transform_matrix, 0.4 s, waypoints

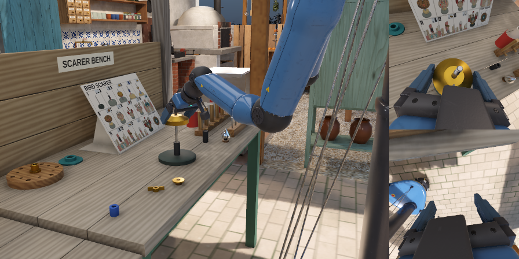R 242 -704 126, 0 0 -100, 0 -100 0, 94. L 565 -152 160, 58 -40 -71, -56 -83 0, 91. Base. Camera 77 982 464, 33 -90 -27, -94 -34 -2
right matrix: 1.000 0.000 -0.001 0.242 0.000 -1.000 0.000 -0.704 -0.001 0.000 -1.000 0.126; gripper: 0.094
left matrix: 0.585 -0.563 0.584 0.565 -0.398 -0.826 -0.398 -0.152 0.707 0.001 -0.707 0.160; gripper: 0.091
base: 0.000 0.000 0.000

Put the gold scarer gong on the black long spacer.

right matrix: 1.000 0.000 0.000 0.242 0.000 -1.000 0.000 -0.703 0.000 0.000 -1.000 0.126
left matrix: 0.583 -0.561 0.587 0.565 -0.394 -0.828 -0.400 -0.152 0.710 0.002 -0.704 0.151; gripper: 0.078
